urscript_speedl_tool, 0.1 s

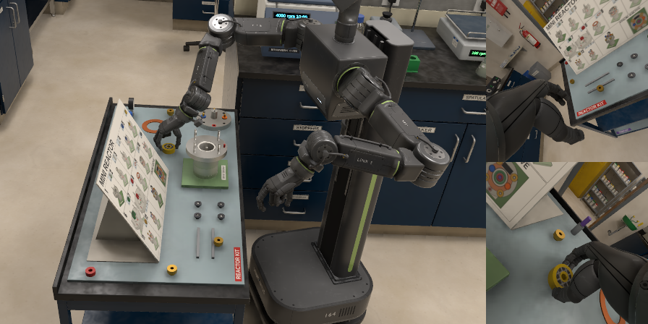R -165 1117 1660, 0 100 0, -98 0 -22, 39, tips 13 12 104, 20 64 105, 6 64 105, -8 34 49, -18 34 44. L 161 940 1163, 0 100 0, 96 0 29, 55, tips 13 -5 105, 20 -72 105, 5 -73 105, -8 -34 55, -18 -33 50. Base. Camera 1146, 5 57 82, 100 -8 0

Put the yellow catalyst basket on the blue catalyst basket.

speedl(in_tool([0.032, -0.023, -0.116, 0.00, 0.00, 0.00]), a=5) # right
rq_move(178) # right
set_thumb([0.000, 0.000, 0.000]) # right
set_index([0.000, 0.000, 0.000]) # right
set_middle([0.000, 0.000, 0.000]) # right
set_ring([-0.009, 0.009, -0.007]) # right
set_little([0.000, 0.000, 0.000]) # right
speedl(in_tool([0.000, 0.000, 0.000, 0.00, 0.00, 0.00]), a=5) # left
rq_move(81) # left
set_thumb([0.000, 0.000, 0.000]) # left
set_index([0.000, 0.000, 0.000]) # left
set_middle([0.000, 0.000, 0.000]) # left
set_ring([0.000, 0.000, 0.000]) # left
set_little([0.000, 0.000, 0.000]) # left
set_base([0.000, 0.000, 0.00])
